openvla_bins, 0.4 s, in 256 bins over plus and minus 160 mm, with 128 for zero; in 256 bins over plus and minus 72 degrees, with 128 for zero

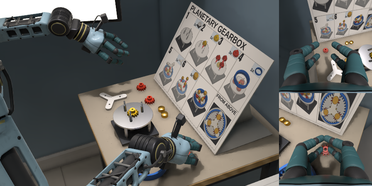R 135 149 1007, 53 10 84, 78 33 -53, 0, tips 19 -9 128, 19 3 127, -19 13 130, -19 -14 130. L -59 -129 1212, 82 40 40, 11 59 -80, 30, tips 19 23 131, 19 -23 131, -19 -23 131, -19 23 131. Base. Camera 763, -7 -80 -59

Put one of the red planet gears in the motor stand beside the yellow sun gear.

127 120 122 128 128 128 0 128 126 129 128 131 130 128 131 130 128 124 130 128 128 128 128 128 128 68 128 128 128 128 128 128 128 128 128 128 128 128 128 128 128
